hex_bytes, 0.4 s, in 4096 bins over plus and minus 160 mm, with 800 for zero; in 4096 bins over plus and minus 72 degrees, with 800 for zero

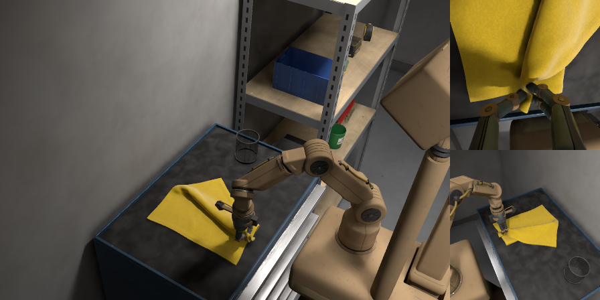R 100 1143 948, 8 99 15, 45 -17 87, 0, tips 0 -5 118, 10 8 122, -10 9 122. Camera 1176, 2 65 76, 100 -4 0

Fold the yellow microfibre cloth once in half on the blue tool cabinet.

80587B71B800800800FFF800800800800800800800800800
